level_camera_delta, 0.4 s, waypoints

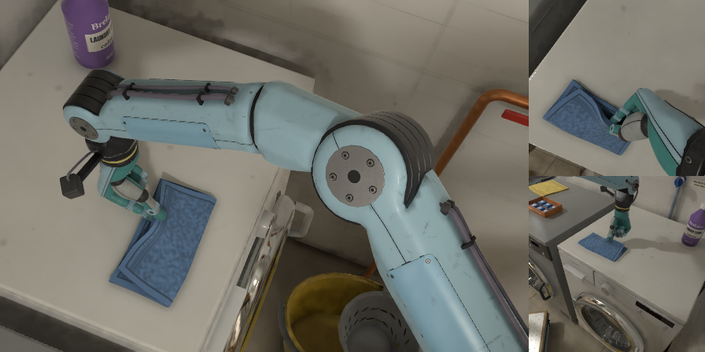R -94 869 443, 66 70 -25, -66 71 25, 0, tips 15 34 126, 17 51 125, 6 45 63, -10 43 56, -22 42 51. Camera 1754, 9 85 51, 100 -10 0

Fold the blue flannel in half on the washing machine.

R499500501502499506501t501516495i502490497m500500500r500500500l501499501
